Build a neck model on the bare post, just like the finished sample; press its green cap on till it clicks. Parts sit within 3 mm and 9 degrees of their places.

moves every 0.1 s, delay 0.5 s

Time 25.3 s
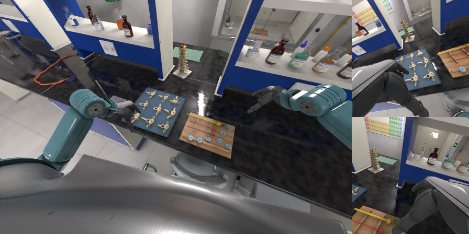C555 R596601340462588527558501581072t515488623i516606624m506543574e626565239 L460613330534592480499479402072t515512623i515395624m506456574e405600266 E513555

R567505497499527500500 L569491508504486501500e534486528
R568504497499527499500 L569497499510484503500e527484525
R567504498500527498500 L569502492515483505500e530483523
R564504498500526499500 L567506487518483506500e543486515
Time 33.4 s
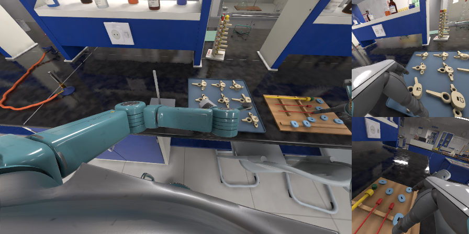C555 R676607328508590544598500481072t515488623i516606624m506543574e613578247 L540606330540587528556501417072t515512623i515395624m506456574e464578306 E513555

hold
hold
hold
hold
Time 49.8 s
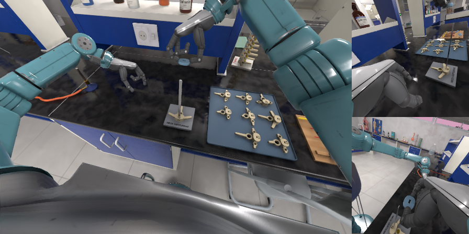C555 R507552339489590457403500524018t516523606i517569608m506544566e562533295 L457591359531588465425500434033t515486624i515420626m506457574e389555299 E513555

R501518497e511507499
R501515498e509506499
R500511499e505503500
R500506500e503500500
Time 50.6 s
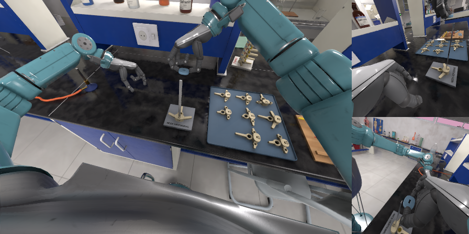C555 R507561337490590457403500523018t516523606i517569608m506544566e567537294 L457591359531588465425500434033t515486624i515420626m506457574e389555299 E513555

hold
R500500499
R498500494501501498500
R495499489501503496500
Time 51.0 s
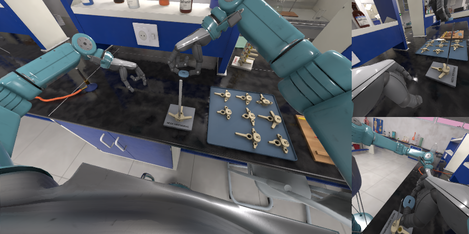C555 R507562337490590457403500523018t516523606i517569608m506544566e568537294 L457591359531588465425500434033t515486624i515420626m506457574e389555299 E513555

R495499489501503496500
R496500492501502497500
R498502496
R499504498
R499506500
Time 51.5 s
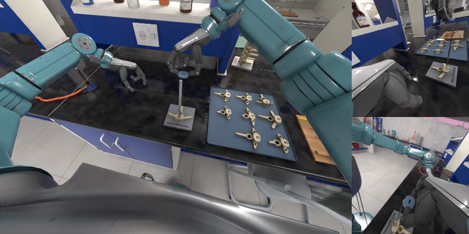C555 R506562335492591458403503525018t516523606i517569608m506544566e570538294 L457591359531588465425500434033t515486624i515420626m506457574e389555299 E513555

R499507500
hold
R500502500
hold
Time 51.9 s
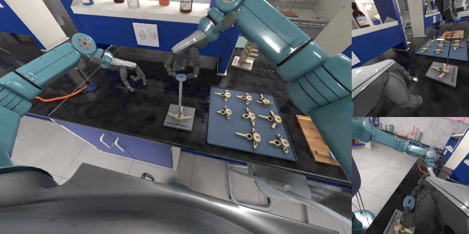C555 R505563333493591459404505527018t516523606i517569608m506544566e572538293 L457591359531588465425500434033t515486624i515420626m506457574e389555299 E513555

hold
R500512500
R500526500
R500542499e506521497
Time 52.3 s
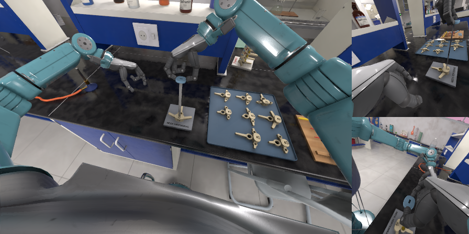C555 R505565333493591459404505527018t516523606i517569608m506544566e572540293 L457591359531588465425500434033t515486624i515420626m506457574e389555299 E513555

R501553499
R500557500
R500558500i501496499
R500558500t500502499
R500555499m500501499
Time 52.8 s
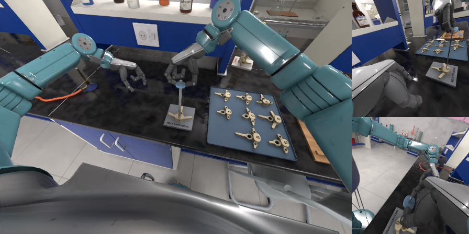C555 R505575333493591459404505527018t516523606i517569608m506544566e573545293 L457591359531588465425500434033t515486624i515420626m506457574e389555299 E513555

R500547499
R499536499t500503499i501495498m500501498e494513496
R499523500i501494498m500500498e496505497
R500512500t500504499e497503499
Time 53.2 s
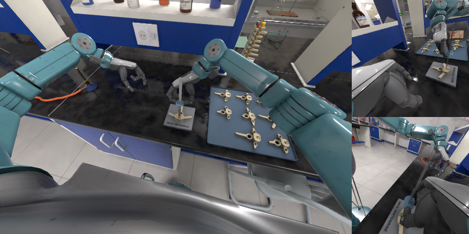C555 R505599333493591459404505527018t517523606i517569608m506544566e572558290 L457590359531588465425500434033t515486624i515420626m506457574e388555299 E513555

R500505500t500504498m500500499
hold
hold
Ri501493498m500500499
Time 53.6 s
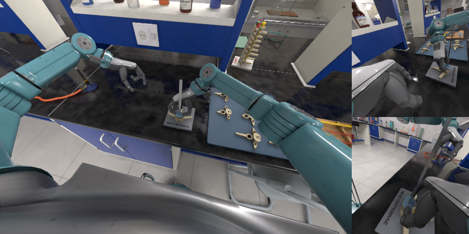C555 R505616332493591459404505527019t516523607i517569608m506545564e569564288 L457590359531588465425500434033t515486624i515420626m506457574e388555299 E513555

Rt500503499i500495498 L498500500t500499500i500501500
R500500500t500501500i500498500m501500500 L490500502
Rt500499500i500501500m500500501 L478500505
Rt500498500 L461499510
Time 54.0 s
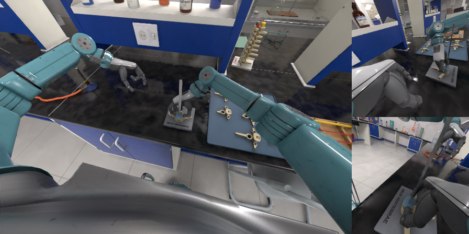C555 R505617333493591459404505527019t517524606i517570608m506545563e569565288 L457591359531588465425500434033t515486624i515420626m506457574e388555299 E513555

R500498501t499497500i500502500 L447498513
R501491504t500497500i500503500 L449499511
R502483510t499495501i499506500m500500501 L461499508
R508478521500502500500m500499505 L475500505
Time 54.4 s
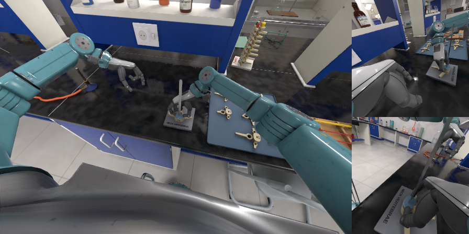C555 R505617333493591459404505527019t517523606i517570608m507545563e569565288 L452591360531588465425501434032t515485624i515421626m506457574e388554298 E513555

R515478529500505500500m500498507 L486501503
R527484521500512500500t500499500i500501499m500499507e519488500 L494501502
R538491507501519500500m500500505e556501489
R547495499501523500500m500500503
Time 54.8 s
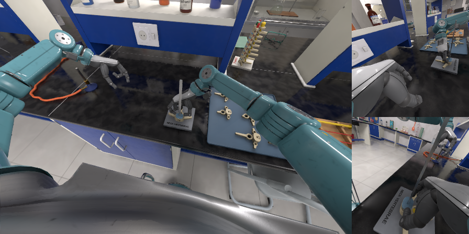C555 R505613335493591459404505527025t516519606i517574608m506545564e568563289 L432590364532588465425501434032t515485624i515421626m506457574e387553297 E513555

R556496495500528501500m500500502 L501500499
R565495493500533502500
R571494492500536502500e571497451
R573494492500536501500e560491449
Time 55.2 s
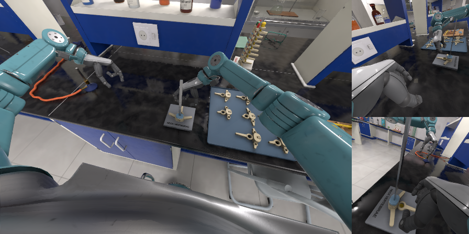C555 R516606343487591462410505543028t516517607i516577607m506543572e576558289 L429590365532588465425501434032t515485624i515421626m506457574e388553298 E513555

R572495493500536501500e549489449
R571496492500536501500
R571498491500536501500
R570499492500536501500
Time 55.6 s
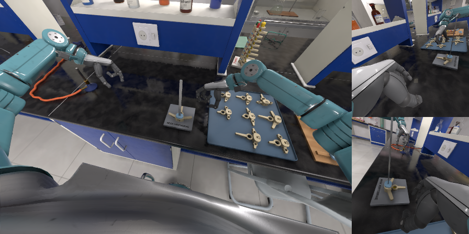C555 R542604341470591473439503579028t516517607i516577607m506543574e606559272 L429590365531588465425501434032t515485624i515421626m506457574e387553298 E513555

R570500493500536501500
R570500495500536500500
R569501495501537500500
R569501495501537500500
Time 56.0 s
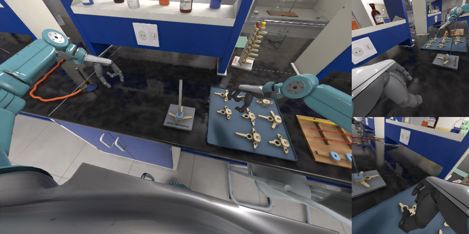C555 R572602338459591493488502599028t516517607i516577607m506543574e624555250 L429590365531588465425501434032t515485624i515421626m506457574e387553298 E513555

R569501493501537500500e505493483
R569502493500536500500e503494489
R566501494500535499500
R562501495500533499500
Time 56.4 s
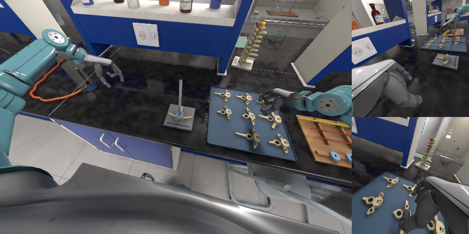C555 R602602336461591516541501591028t516517607i516577607m506543574e630551235 L429590365531588465425501434032t515485624i515421626m506457574e387553298 E513555

R548506496501526499500
R531511498501517500500
R515513499500509500500
R505510500
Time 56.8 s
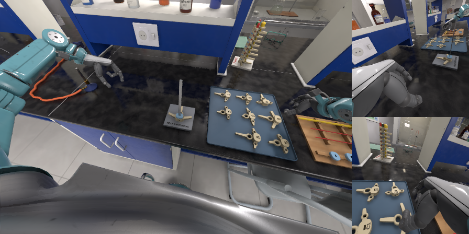C555 R632602333474590535581501558028t516517607i516577607m506543574e632549230 L429590365531588465425501434032t515485624i515421626m506457574e387553298 E513555

R500506500
hold
hold
hold
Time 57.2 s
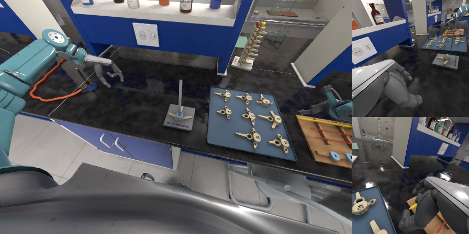C555 R647606332485590541594500534028t516517607i516577607m506543574e631552231 L429591365531588465425500434032t515485624i515421626m506457574e387553298 E513555

B499497498
B498488494
B496474487
B494461480
B492451475
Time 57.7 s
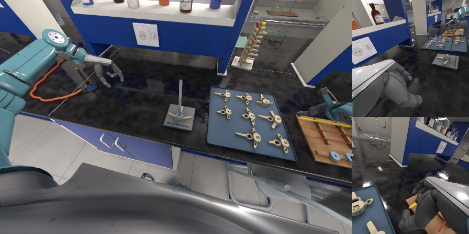C555 R647608332485590541594500534028t516517607i516577607m506543574e631552231 L429590365531588465425500434032t515485624i515421626m506457574e387553298 E513555

B491445471
B490443470
B490444471
B491450474
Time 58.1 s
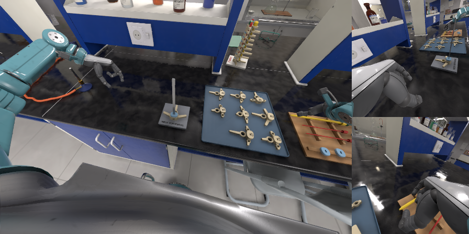C555 R647607332486590541594500534028t516517607i516577607m506543574e632552231 L429591365532588465425501434032t515485624i515421626m506457574e388553298 E513555

B493459479
B495471485
B498485492
hold
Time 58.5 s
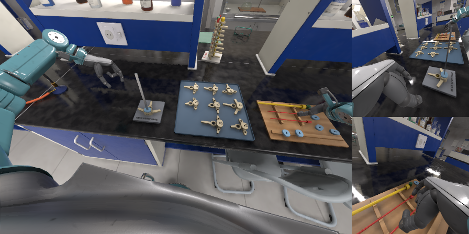C555 R647608332485590541594500534028t516517607i516577607m506543574e631552231 L429590365531588465425500434032t515485624i515421626m506457574e387553298 E513555

hold
hold
hold
R502500500500501500500
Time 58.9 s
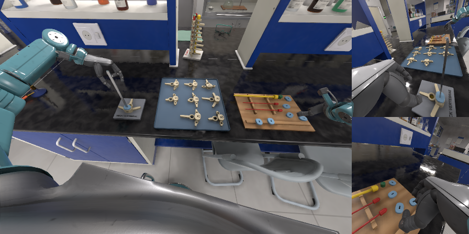C555 R647608332485590541594500534028t516517607i516577607m506543574e630552232 L428590365531589465425500434032t515485624i515421626m506457574e386553298 E513555

R500500500
hold
hold
hold
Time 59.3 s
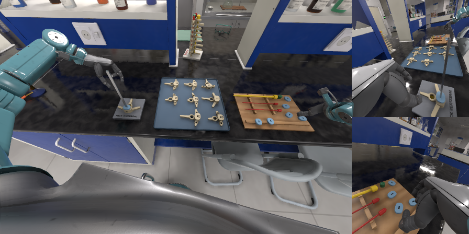C555 R647608332485590541594500534028t516517607i516577607m506543574e631552231 L429590365531588465425500434032t515485624i515421626m506457574e387553298 E513555

L505493500500498500500
L511483499500496499500
L520469499499492499500
L529458499499489499500
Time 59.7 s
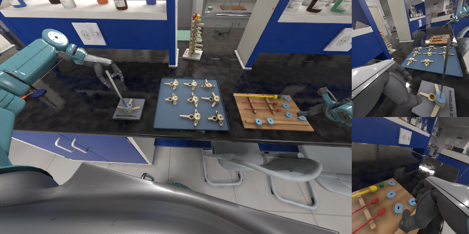C555 R647607332486590541594500533028t516517607i516577607m506543574e631552231 L429591365531588465425500434032t515485624i515421626m506457574e387553298 E513555

L535452499499486498500
L540451499498484497500
L546456499498483497500
L553464499499481497500
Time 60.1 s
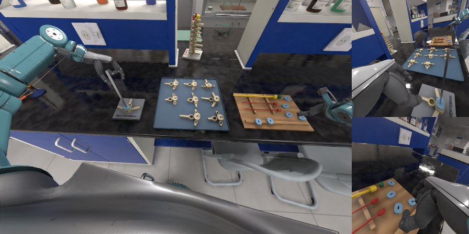C555 R647607332486590541594500533028t516517607i516577607m506543574e631552231 L433583365534588467429500429032t515485624i515421626m506457574e386551297 E513555

L560481498499480497500e510494512
L565497496499480496500
L563514495499482496500
L559527496500483496500
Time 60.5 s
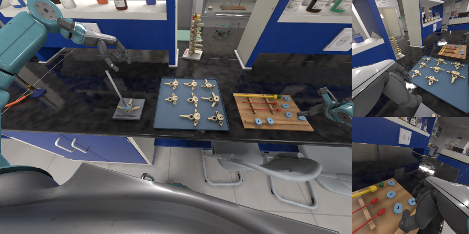C555 R647607332486590541594500533028t516517607i516577607m506543574e631552231 L451563365543586473447500415032t515485624i515421626m506457574e385546298 E513555

L555535497500484496500
L553537497500484496500
L554539497500484497500
L557541498500484497500
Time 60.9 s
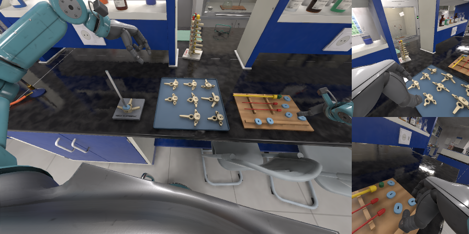C555 R647607332486590541594500533028t516517607i516577607m506543574e631552232 L477561364552584486473501404031t515485624i515421626m506457574e392546304 E513555

L558541499500484498500
L557540498500485498500e559529509
L555540498501485498500e560526503
L553540499501484498500e562525496
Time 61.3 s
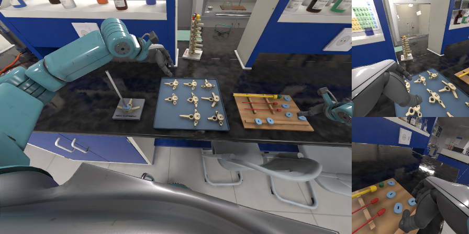C555 R647607332486590541594500533028t516517607i516577607m506543574e631552231 L501576362558581499495501400031t515485624i515421626m506457574e406556312 E513555

L551540499500484498500e564522491
L548539499500485498500e561518487
L536534499500489498500
L522528498500493499500
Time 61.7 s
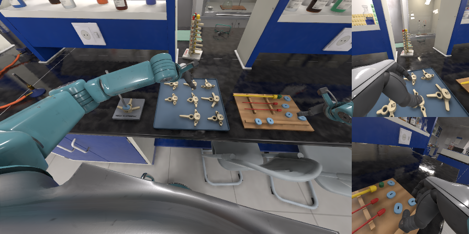C555 R647607332486590541594500533028t516517607i516577607m506543574e631552231 L526593362560579511517501401031t515485624i515421626m506457574e431568315 E513555

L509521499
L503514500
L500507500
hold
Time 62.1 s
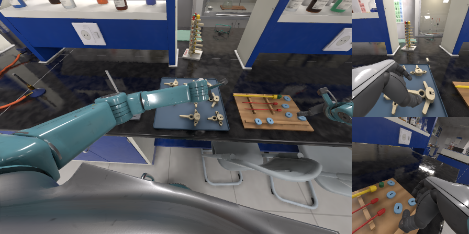C555 R647608332486590541594500533028t516517607i516577607m506543574e631552231 L546608361559577523536500407031t515485624i515421626m506457574e455576310 E513555

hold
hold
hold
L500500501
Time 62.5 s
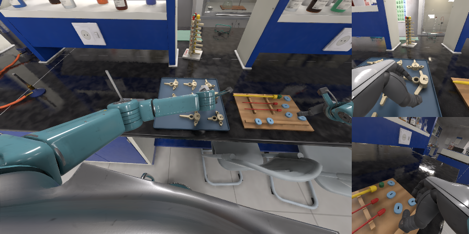C555 R647607332486590541594500533028t516517607i516577607m506543574e631552231 L549614361559577525539500408031t515485624i515421626m506457574e459578308 E513555

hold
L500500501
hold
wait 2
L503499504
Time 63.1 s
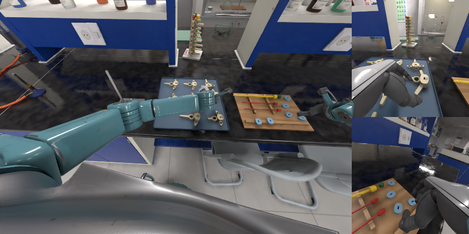C555 R647607332486590541594500533028t516517607i516577607m506543574e631552231 L548614361559577525539500408031t515485624i515421626m506457574e459578308 E513555

L507498510
L514495518e519485503
L519494524e525475506
L517503521e524478503
L510513514e519487499
L505516507e513495496
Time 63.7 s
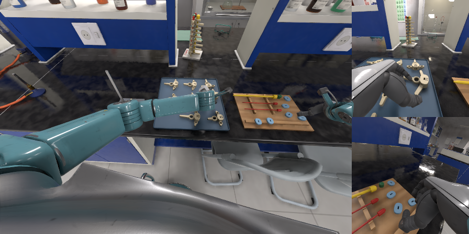C555 R647607332486590541594500533028t516517607i516577607m506543574e631552231 L549614363559577525539500408031t515485624i515421626m506457574e461577308 E513555

L502514503e507498496
L500512500e503500498
L500509500e502500499
L500505500e501499499
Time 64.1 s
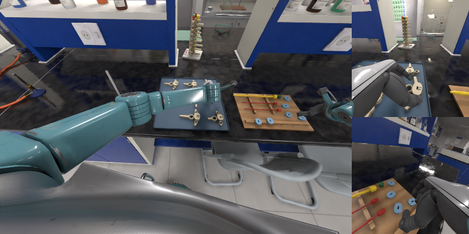C555 R647608332486590541594500533028t516517607i516577607m506543574e631552231 L556614371559577525539500408031t515485624i515421626m506457574e471569309 E513555

hold
hold
hold
R501505501 L500501500t500497500i500503500
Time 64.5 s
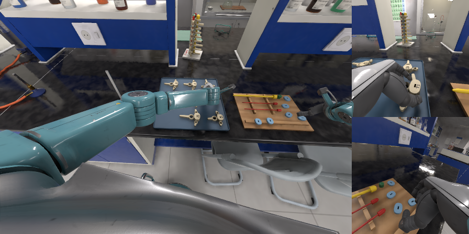C555 R647607332486590541594500533028t516517607i516577607m506543574e631552231 L557620372559577525539500408031t515485624i515421626m506457574e473569308 E513555

R502510502 Lt500495500i500505500
R503514502 Li500506500
R502514502 Lt500496500i500506500
R501511501 Lt500496500i500506500
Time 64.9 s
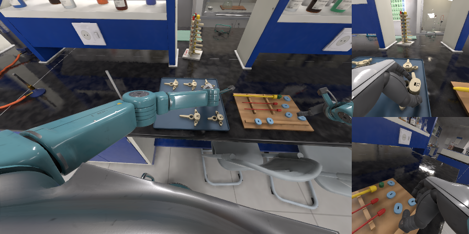C555 R647608332486590541594500533028t516517607i516577607m506543574e631552231 L557621372559577525539500408031t515485624i515421626m506457574e474569308 E513555

R500507500 Lt500501500i500507500
Li500507500
R500501500 L500499500i500508499
L500491500i500509499
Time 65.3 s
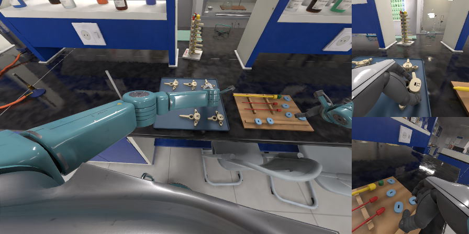C555 R648613333486590541594500533028t516517607i516577607m506543574e630554233 L557621372559577525539500408025t515481625i515426626m506457574e474569308 E513555

L499481500500501500500i500509499
L493473500500503500500t501495499i501504499
L484468499500506500500t501490499i501507498m500500499
L469464497500511500500t501485498i502510497m500500497e446487523
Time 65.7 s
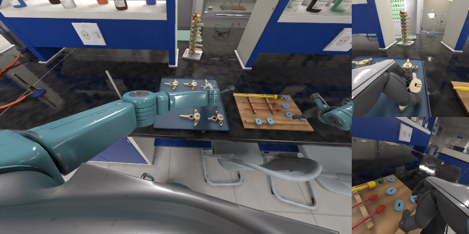C555 R648614333486590541594500533028t516517607i516577607m506543574e630555233 L557621372559577525539500408025t515484625i515431626m506457574e474569308 E513555

L457462494499516500500i502512497e430483522
L450459492499519500500m500500497e425478516
L448457491500520500500m500500497e427474508
L447457491500520500500m500500497e429471501
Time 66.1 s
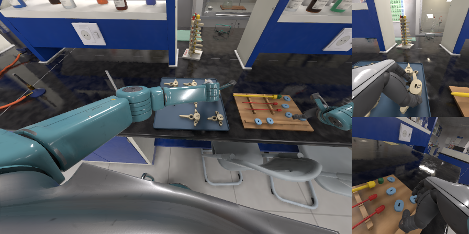C555 R648615333486590541594500533028t516517607i516577607m506543574e630555233 L554611372560577523535501406025t515484624i515433626m506457574e465566313 E513555

L446457492499520500500e433469494
L445457494499520500500m500500497e438468488
L444456494499520500500e445469483
L445457494499520500500m500500497e451473479
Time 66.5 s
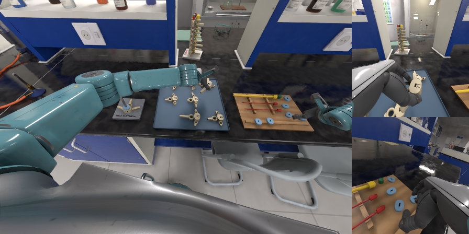C555 R648614333486590541594500533028t516517607i516577607m506543574e630555233 L534594368563577507510501401023t515483624i515433626m507456570e436557320 E513555

L446457494499520499500
L444461493499521499500m500500497
L442465491500521500500
L439472491500521500500
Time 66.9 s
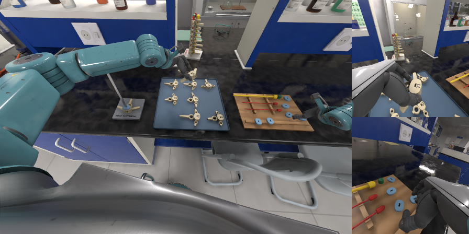C555 R648614333486590541594500533028t516517607i516577607m506543574e630555233 L510576365562577489482500402023t515483624i515433626m507456567e409544316 E513555

L437480492499521499500m500499499
L435489492499521499500
L434495490499521500500
L434498489499520500500
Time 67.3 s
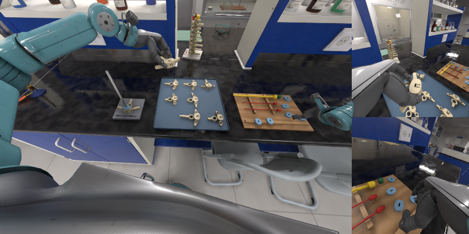C555 R648615333486590541594500533028t516517607i516577607m506543574e630555233 L486559361556577471455500411023t515483624i515433626m507456563e394539307 E513555

L437500490500519500500e497496497
L447502492500516500500
L462504494499512500500
L480509497499507501500
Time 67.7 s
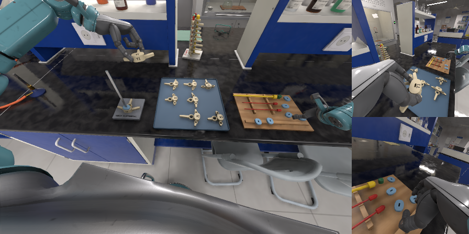C555 R648615333486590541594500533028t516517607i516577607m506543574e630555233 L459554357546577456430500428024t515483624i515433626m507455563e388539301 E513555

L493511500
L499508501
L500504502
hold
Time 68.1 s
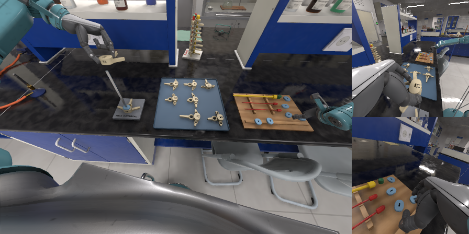C555 R648615333486590541594500533028t516517607i516577607m506543574e630555233 L436554353535577446416501446024t515483624i515433626m507455562e387538300 E513555

hold
hold
L504498494505498502500
L508497488510496504500
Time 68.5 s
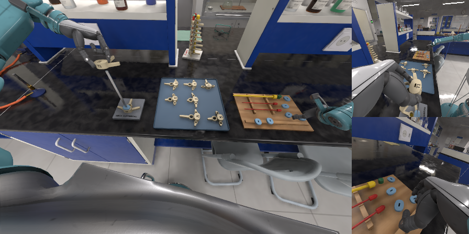C555 R648615333486590541594500533028t516517607i516577607m506543574e630555233 L434558353533577445415500448024t515483624i515433626m507455562e387539301 E513555

L508497487510495503500
L506499491507496502500
L503502497504498501500
L501504500
L500506500
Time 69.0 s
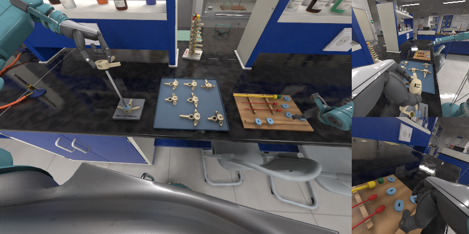C555 R648615333486590541594500533028t516517607i516577607m506543574e630555233 L435558351532580450416500446024t515483624i515433626m507455562e383539296 E513555

L500506500
L500504500
Lt502488498
hold
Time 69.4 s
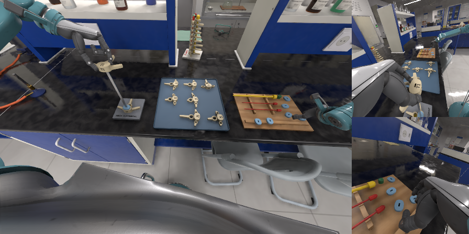C555 R648615333486590541594500533028t516517607i516577607m506543574e630555233 L437558349532585459418503443024t515483624i515433626m507455562e380539292 E513555

hold
hold
hold
L501499499
